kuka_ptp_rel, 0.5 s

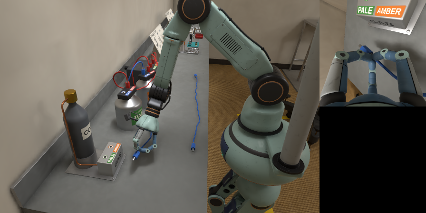R joints 0 38 125 93 38 20, 436 153 895, 21 62 -76, -24 -72 -65, 4, tips 0 -10 129, 9 3 131, -10 4 131. Torso joints 316. Base. Camera 228 778 1516, 16 -83 -53, -98 -20 1

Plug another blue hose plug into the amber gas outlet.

PTP_REL {A1 0.12, A2 -0.31, A3 0.08, A4 -0.56, A5 0.28, A6 0.39}
GRIP(0.1)
SET_thumb({thumb_x 0.0, thumb_y -0.8, thumb_z 1.9})
SET_index({index_x 3.9, index_y 2.7, index_z 4.1})
SET_middle({middle_x -2.5, middle_y 1.3, middle_z 3.0})
